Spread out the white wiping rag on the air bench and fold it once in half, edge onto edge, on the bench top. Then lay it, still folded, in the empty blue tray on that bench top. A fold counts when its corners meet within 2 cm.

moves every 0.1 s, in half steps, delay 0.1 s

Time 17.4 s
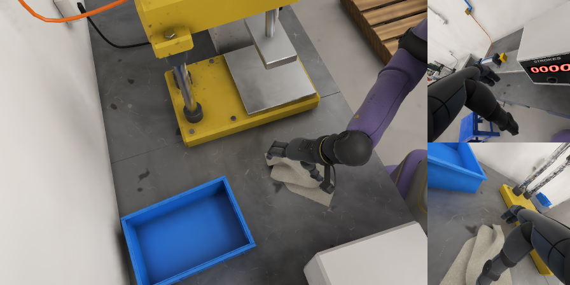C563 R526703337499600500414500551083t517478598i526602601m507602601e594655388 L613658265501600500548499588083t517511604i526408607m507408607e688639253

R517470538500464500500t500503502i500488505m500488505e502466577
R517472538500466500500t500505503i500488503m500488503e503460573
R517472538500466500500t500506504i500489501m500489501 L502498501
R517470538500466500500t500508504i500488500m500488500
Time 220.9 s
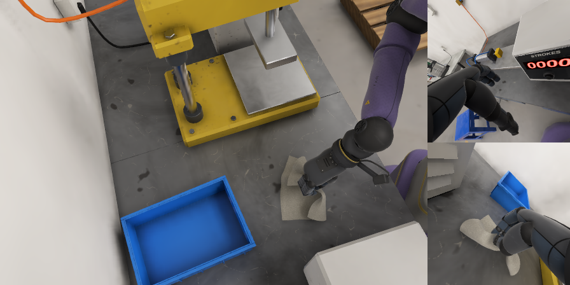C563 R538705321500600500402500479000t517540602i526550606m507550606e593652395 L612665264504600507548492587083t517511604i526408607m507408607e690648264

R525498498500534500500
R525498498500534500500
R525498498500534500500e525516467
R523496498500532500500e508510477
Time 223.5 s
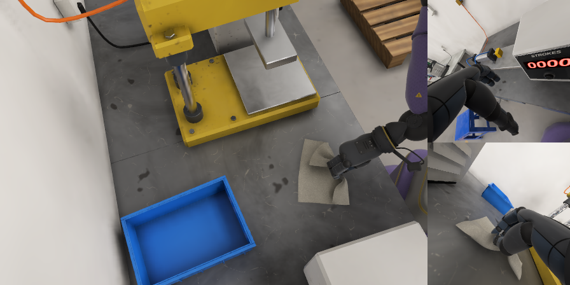C563 R553711333466594493409465479000t517540602i526550606m507550606e607645408 L612665264504600507548492587083t517511604i526408607m507408607e690648264

hold
R502496501499512498500
R502496501499526498500
R504496499501532498500e516520469
R504496499501532498500e499518471
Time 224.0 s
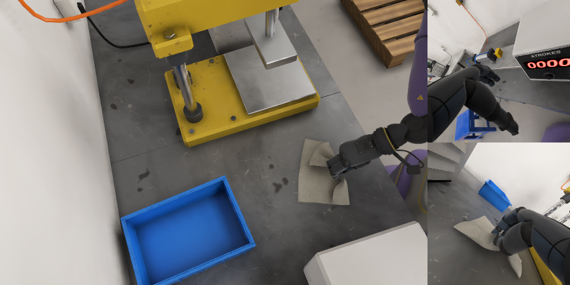C563 R553711333467594496406467490000t517540602i526550606m507550606e611648403 L612665264504600507548492587083t517511604i526408607m507408607e690648264

R502496501499532498500e493518471
R502498501499532496500e491518471
R504496501499532496500e490518468
R502496499499532498500e488518468
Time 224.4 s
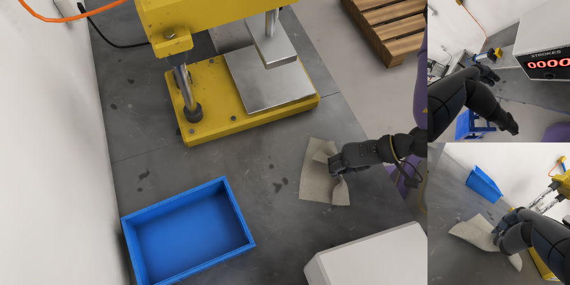C563 R554710333469595504406469513000t517540602i526550606m507550606e609651397 L612665264504600507548492587083t517511604i526408607m507408607e690648264

R502496499501532498500e486518467
R502496501501532496500e486516465
R502496501499532496500e486514467
R502498501499530498500e485512469
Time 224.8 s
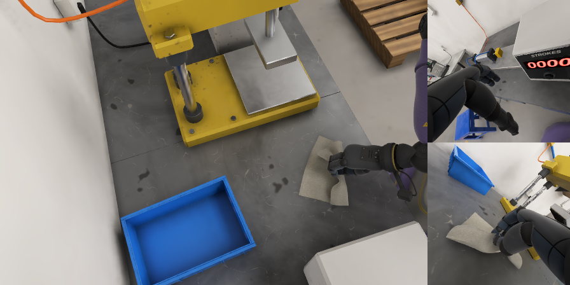C563 R554710333474596510411472536000t517540602i526550606m507550606e606655390 L612664264504600507548492587083t517511604i526408607m507408607e690648264

R502498501501518498500
R502496501500506500500
hold
hold
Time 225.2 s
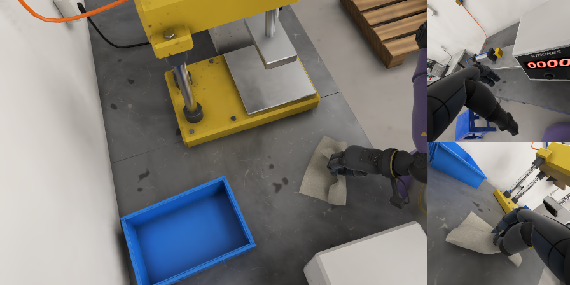C563 R554710333476596513416472546000t517540602i526550606m507550606e605656388 L612665264504600507548492587083t517511604i526408607m507408607e690648264

R502498501500500500500
R500498500499502498500
R494492507492510490500
R489486511487518480500
R486484513486520476500e493500502
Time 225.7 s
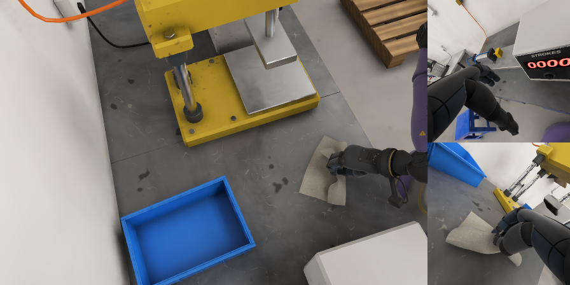C563 R553709334482598510417479551000t517540602i526550606m507550606e605656388 L612665264504600507548492587083t517511604i526408607m507408607e690648264

R486486515483520477500e480498507
R486490515481520476500e474494512
R486494515481520476500e483496508
R486498515481520478500e495498505
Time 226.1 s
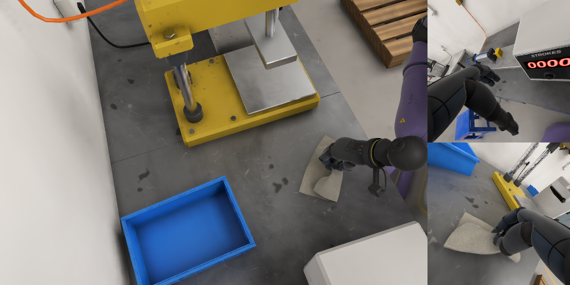C563 R550707336501600499424501565000t517540602i526550606m507550606e601655390 L612664264504600507548492587083t517511604i526408607m507408607e690648264

R488502515481520478500
R493500511489512487500
hold
hold
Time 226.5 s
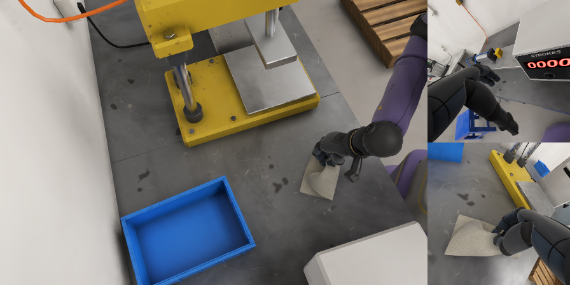C563 R548708338512598487433518572000t517540602i526550606m507550606e601655390 L612665264504600507548492587083t517511604i526408607m507408607e690648264

hold
R497506505503496503500
R489514510507492506500
R487518511508490510500
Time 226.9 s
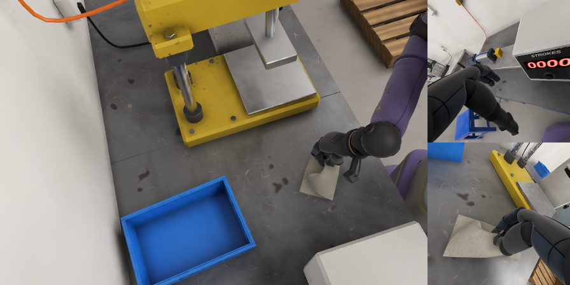C563 R547710339510599490430514570000t517540602i526550606m507550606e601655391 L612665264504600507548492587083t517511604i526408607m507408607e690648264

R489518510509490513500
R494520507511490513500
R495520503513492514500t504525485i500476485m500486493
R498512501508496510500t502516492i500483490m500492496
